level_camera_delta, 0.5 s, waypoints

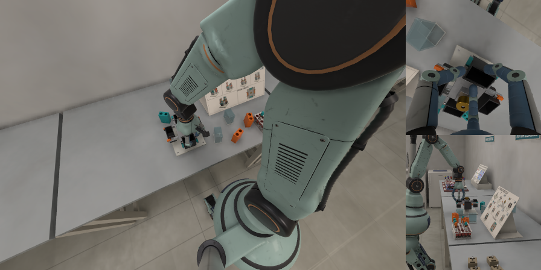R -52 541 302, 6 100 2, -92 6 -38, 42, tips 0 -25 145, 27 15 146, -27 15 146. Base. Camera 665, 0 87 50, 100 0 0

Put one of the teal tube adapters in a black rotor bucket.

R448449554500520505505t500494502i501501500m500500500 B500500500
